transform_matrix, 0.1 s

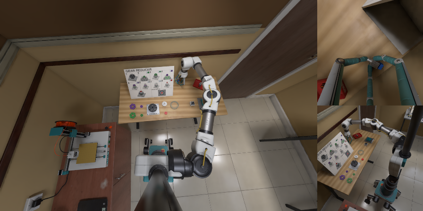R 757 -218 802, -1 -1 -100, 93 36 -2, 21, tips 0 -16 199, 15 9 199, -15 8 199. Base. Camera 144 -6 1753, 36 1 -93, 1 -100 0
matrix: -0.360 0.933 -0.014 0.757 0.933 0.360 -0.009 -0.218 -0.003 -0.017 -1.000 0.802; gripper: 0.021; thumb: 0.000 -0.016 0.199; index: 0.015 0.009 0.199; middle: -0.015 0.008 0.199
base: 0.000 0.000 0.000

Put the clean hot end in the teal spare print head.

matrix: -0.360 0.933 -0.014 0.758 0.933 0.360 -0.009 -0.218 -0.003 -0.017 -1.000 0.810; gripper: 0.006; thumb: 0.000 -0.011 0.198; index: 0.006 0.005 0.196; middle: -0.005 0.004 0.195
